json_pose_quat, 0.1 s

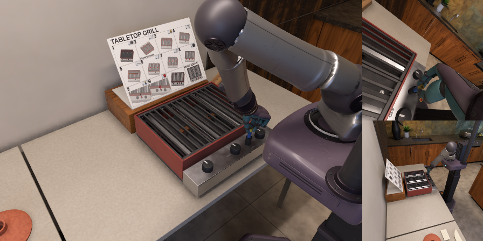R 328 -50 153, 2 0 -100, -9 -100 0, 5, tips 15 34 124, 24 53 125, 7 55 125, -10 43 56, -22 42 51. Base. Camera -126 641 833, 61 -48 -64, -62 -79 1
{"arm": {"position": [0.328, -0.050, 0.153], "rotation": [0.001, 0.999, -0.045, 0.010], "gripper": 0.005, "thumb": [0.015, 0.034, 0.124], "index": [0.024, 0.053, 0.125], "middle": [0.007, 0.055, 0.125], "ring": [-0.010, 0.043, 0.056], "little": [-0.022, 0.042, 0.051]}, "base": [0.000, 0.000, 0.000]}

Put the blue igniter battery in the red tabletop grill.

{"arm": {"position": [0.328, -0.050, 0.144], "gripper": 0.000, "thumb": [0.015, 0.043, 0.121], "index": [0.023, 0.050, 0.124], "middle": [0.006, 0.047, 0.121], "little": [-0.022, 0.041, 0.052]}}
